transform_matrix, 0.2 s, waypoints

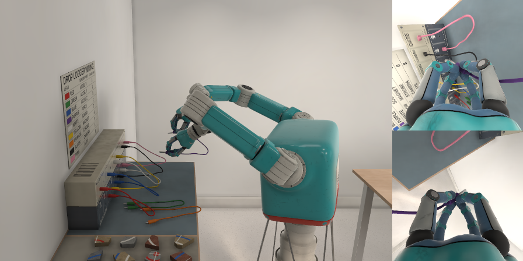R 603 -80 158, 53 3 -85, 63 -68 38, 6, tips 0 -14 121, 5 0 118, 0 5 118, -14 0 122. L 556 76 114, 76 11 -64, -35 -76 -55, 6, tips 0 15 121, 6 0 116, 0 -4 115, -14 0 120. Base. Camera -112 1371 650, 37 -88 -29, -92 -39 2
right matrix: 0.565 0.630 0.533 0.603 0.733 -0.679 0.025 -0.080 0.378 0.377 -0.846 0.158; gripper: 0.006; thumb: 0.000 -0.014 0.121; index: 0.005 0.000 0.118; middle: 0.000 0.005 0.118; ring: -0.014 0.000 0.122
left matrix: 0.546 -0.346 0.763 0.556 -0.639 -0.761 0.112 0.076 0.542 -0.549 -0.636 0.114; gripper: 0.006; thumb: 0.000 0.015 0.121; index: 0.006 0.000 0.116; middle: 0.000 -0.004 0.115; ring: -0.014 0.000 0.120
base: 0.000 0.000 0.000

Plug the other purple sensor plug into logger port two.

right matrix: 0.565 0.630 0.533 0.603 0.733 -0.679 0.025 -0.080 0.377 0.377 -0.846 0.158; gripper: 0.000; thumb: 0.000 0.007 0.107; index: -0.017 0.000 0.099; middle: 0.000 -0.019 0.099; ring: 0.019 0.000 0.098
left matrix: 0.470 -0.430 0.770 0.557 -0.697 -0.717 0.025 0.080 0.541 -0.549 -0.637 0.126; gripper: 0.000; thumb: 0.000 -0.005 0.108; index: -0.011 0.000 0.103; middle: 0.000 0.012 0.104; ring: 0.013 0.001 0.101
